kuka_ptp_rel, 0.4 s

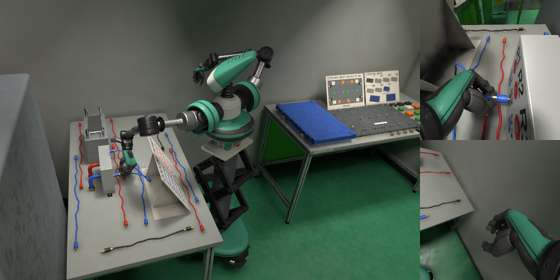R joints -1 131 26 128 103 -55 58, 414 -201 1204, 0 0 -100, 100 0 0, 28, tips 15 25 124, 21 68 125, 4 68 126, -12 69 122, -28 71 109. L joints -40 106 8 102 -98 89 32, 286 556 909, 14 47 -87, 99 -3 15, 3, tips 13 -32 124, 24 -51 126, 6 -49 125, -10 -40 61, -21 -39 55. Torso joints 321. Base. Camera -908 1312 2093, 51 -65 -56, -75 -65 8

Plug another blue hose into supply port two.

R: PTP_REL {A1 -0.70, A2 0.76, A3 0.53, A4 -0.40, A5 0.20, A6 0.21, A7 0.25}
R: GRIP(27.7)
L: PTP_REL {A1 -4.83, A2 2.54, A3 2.78, A4 -4.24, A5 2.15, A6 -2.42, A7 -2.24}
L: GRIP(0.0)
L: SET_ring({ring_x 0.1, ring_y -0.3, ring_z -2.6})
L: SET_little({little_x -0.9, little_y -0.6, little_z -2.0})
SET_base({forward -0.1, left -0.3, turn_left 0.00})
